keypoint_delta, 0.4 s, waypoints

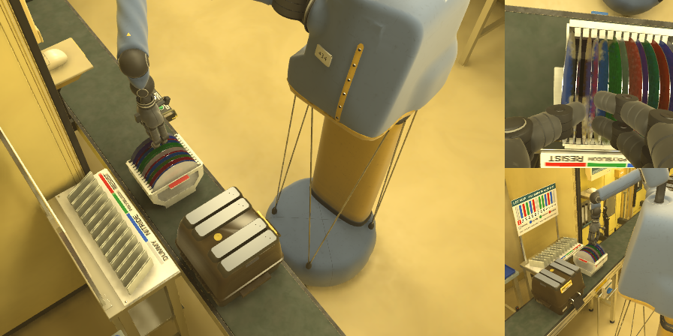R -314 1578 1155, 3 100 -5, 61 -6 -79, 7, tips 0 -15 176, 15 14 177, -15 14 178. Base. Camera 1811, 1 84 55, 100 -2 0

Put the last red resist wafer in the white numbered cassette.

R499487500481501526521497474t500478500i500517500m500517500 B500500500
